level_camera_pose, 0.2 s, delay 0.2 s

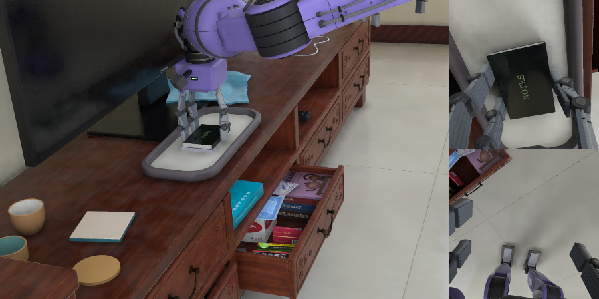R 358 434 1612, 0 100 0, 92 0 40, 128. L -88 613 1455, -1 100 1, 93 1 -38, 69. Camera 924, -3 41 91, 100 8 0
R589609653500600500592500540128 L478653614499600501593501462069

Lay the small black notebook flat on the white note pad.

L478654613500600501593501462084
